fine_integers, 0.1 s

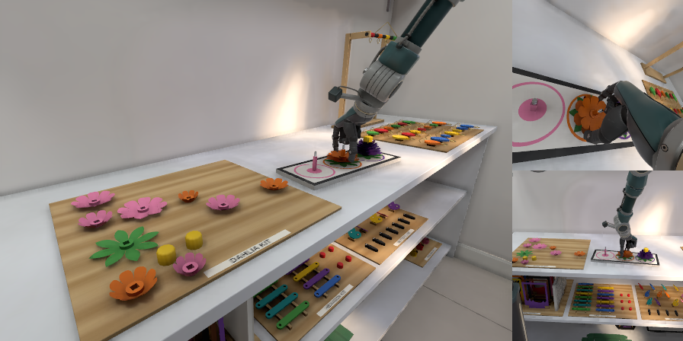R 314 -575 44, 0 0 -100, 73 -69 0, 47, tips 15 4 124, 15 90 125, 6 44 73, -10 41 63, -21 39 58. Base. Camera 100 158 261, 54 -77 -35, -82 -57 -2
31405,-57477,4399,28852,12420,-26,4746,1487,426,12436,1456,8988,12508,619,4354,7291,-951,4114,6322,-2128,3937,5811,0,0,0

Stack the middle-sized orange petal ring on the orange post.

31404,-57470,4396,28852,12422,-25,4791,1489,421,12432,1453,8941,12510,620,4353,7419,-1022,4009,6587,-2128,3946,5944,2,1,3
